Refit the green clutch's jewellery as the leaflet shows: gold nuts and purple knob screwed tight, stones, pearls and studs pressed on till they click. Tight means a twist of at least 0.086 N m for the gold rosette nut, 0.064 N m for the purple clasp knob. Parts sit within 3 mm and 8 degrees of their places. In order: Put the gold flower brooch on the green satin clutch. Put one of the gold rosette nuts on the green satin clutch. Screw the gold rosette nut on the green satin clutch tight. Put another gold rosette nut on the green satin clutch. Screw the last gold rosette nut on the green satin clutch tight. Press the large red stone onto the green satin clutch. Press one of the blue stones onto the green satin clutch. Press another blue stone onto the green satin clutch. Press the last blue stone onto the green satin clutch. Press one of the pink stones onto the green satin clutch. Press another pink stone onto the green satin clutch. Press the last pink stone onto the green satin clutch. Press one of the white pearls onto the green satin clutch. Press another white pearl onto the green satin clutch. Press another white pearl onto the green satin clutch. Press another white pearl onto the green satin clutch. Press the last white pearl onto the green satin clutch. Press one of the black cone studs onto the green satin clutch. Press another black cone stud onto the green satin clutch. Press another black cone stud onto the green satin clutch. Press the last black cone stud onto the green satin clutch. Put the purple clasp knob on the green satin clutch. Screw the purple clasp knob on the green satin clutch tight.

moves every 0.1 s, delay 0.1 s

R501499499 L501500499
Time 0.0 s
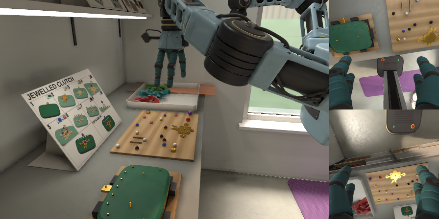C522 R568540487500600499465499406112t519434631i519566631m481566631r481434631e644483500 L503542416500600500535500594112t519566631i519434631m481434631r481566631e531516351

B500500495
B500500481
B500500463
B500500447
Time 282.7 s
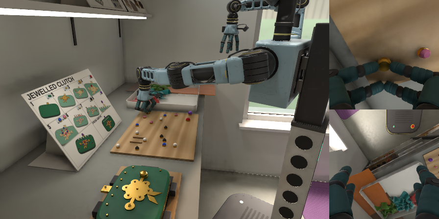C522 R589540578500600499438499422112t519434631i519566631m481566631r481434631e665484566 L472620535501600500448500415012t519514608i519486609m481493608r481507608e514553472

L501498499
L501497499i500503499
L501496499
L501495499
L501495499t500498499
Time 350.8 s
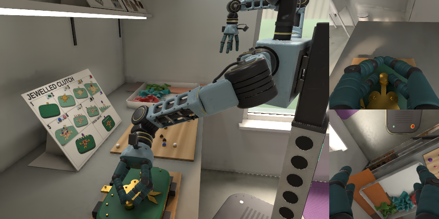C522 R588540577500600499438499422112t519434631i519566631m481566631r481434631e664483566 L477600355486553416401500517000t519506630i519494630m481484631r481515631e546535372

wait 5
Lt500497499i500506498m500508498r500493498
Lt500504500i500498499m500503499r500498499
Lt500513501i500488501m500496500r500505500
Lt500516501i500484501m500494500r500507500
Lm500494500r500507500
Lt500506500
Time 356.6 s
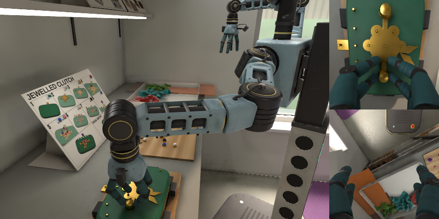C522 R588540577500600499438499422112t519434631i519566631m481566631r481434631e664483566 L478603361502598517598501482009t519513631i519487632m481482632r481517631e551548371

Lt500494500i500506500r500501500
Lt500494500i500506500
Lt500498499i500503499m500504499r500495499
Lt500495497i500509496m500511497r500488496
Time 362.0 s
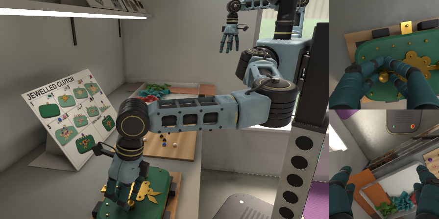C522 R588540577500600499438499422112t519434631i519566631m481566631r481434631e664483566 L474603359483598507542501591000t519505630i519494631m481483631r481515632e558544369

L505498505501551500500e490500502
L505498504500544500500e491499502
L505498503500535500500
L504498502500522500500
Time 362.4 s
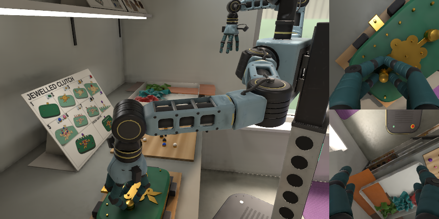C522 R588540577500600499438499422112t519434631i519566631m481566631r481434631e664483566 L475603360490598515584500554000t519505630i519494631m481483631r481515632e555545370

hold
hold
hold
hold
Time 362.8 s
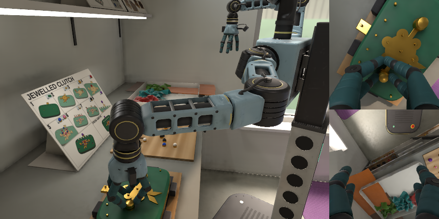C522 R588540577500600499438499422112t519434631i519566631m481566631r481434631e664483566 L476603361493598517593500537000t519505630i519494631m481483631r481515632e554544370

Lt500493497
Lt500499498i500506496m500510496r500490495
Lt500509500i500493499m500501499r500500498
Lt500516500i500485500m500495499r500506499
Lt500515501i500484501m500495500r500507500
Lm500495500r500507500
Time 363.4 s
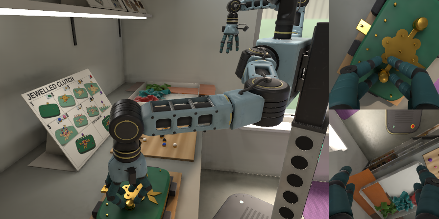C522 R588540577500600499438499422112t519434631i519566631m481566631r481434631e664483566 L476603361493598517593500537014t519516631i519486630m481481631r481518631e554544370

Lm500497500r500503500
Lm500499500r500501500
L500499500500498500500
L500499500500489500500
L498498499500476500500
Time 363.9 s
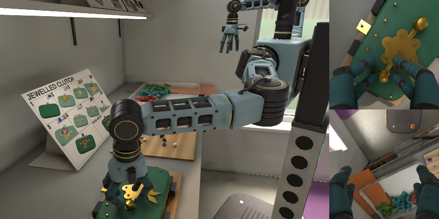C522 R588540577500600499438499422112t519434631i519566631m481566631r481434631e664483566 L476603361493598517593500537028t519522631i519478631m481477631r481523631e554544370

L497498497500457500500e509501498
L496498495500442500500e511502498
L496499493500432500500e511501498
L496499492500428501500e509499498
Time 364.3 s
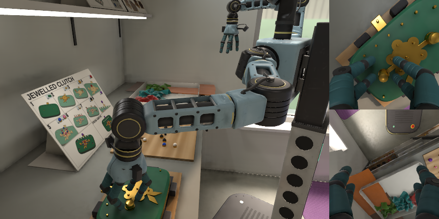C522 R588540577500600499438499422112t519434631i519566631m481566631r481434631e664483566 L475603360488598513572500570029t519522631i519477631m481477631r481523631e556544369

L498499491499427501500e507497498
L500498491499427501500e504498499
L502498491500427501500e501496499
L504498491500426501500e497496500
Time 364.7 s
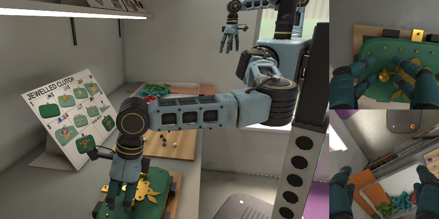C522 R588540577500600499438499422112t519434631i519566631m481566631r481434631e664483566 L474603357483598499499501600029t519522631i519477631m481477631r481523631e558544369

L506499492500426500500e493496501
L506498493500426500500e490497502
L508499495500427500500e488498502
L509499497499427500500e486499503
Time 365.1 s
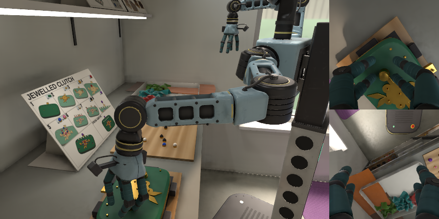C522 R588540577500600499438499422112t519434631i519566631m481566631r481434631e664483566 L475603354489598487426500567029t519522631i519477631m481477631r481523631e557543369

L510499499499426500500e486501504
L510499501499426500500e485500504
L510499502500426500500e485500504
L510500503500426500500e485501504
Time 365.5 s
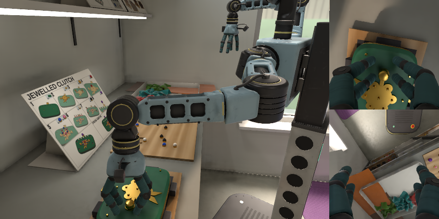C522 R588540577500600499438499422112t519434631i519566631m481566631r481434631e664483566 L478602353502598482400500491029t519522631i519477631m481477631r481523631e553542370

L509498505500426500500e486502504
L507499507500427499500e487502505
L506499508500427499500e489503505
L505500509500427499500e492503504
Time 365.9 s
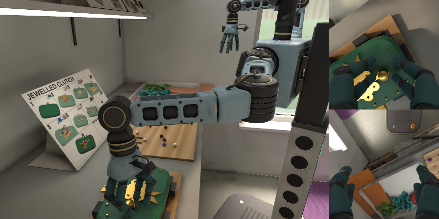C522 R588540577500600499438499422112t519434631i519566631m481566631r481434631e664483566 L481603354514598490439500421029t519522631i519477631m481477631r481523631e549543371

L503500510500426500500e495504502
L501500510500426500500e499505501
L499499509500427500500e501506500
L497499508500427500500e504506499
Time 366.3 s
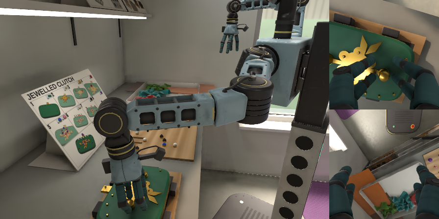C522 R588540577500600499438499422112t519434631i519566631m481566631r481434631e664483566 L482603357517598503517500401029t519522631i519477631m481477631r481523631e547544372

L495500506500427500500e506507498
L494500506500428500500e509507498
L495499505501438500500e509507498
L496499503501451500500
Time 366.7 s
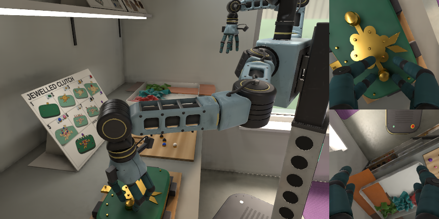C522 R588540577500600499438499422112t519434631i519566631m481566631r481434631e664483566 L480603360510598515584500445029t519522631i519477631m481477631r481523631e548546372

L498500501501469500500
hold
hold
hold
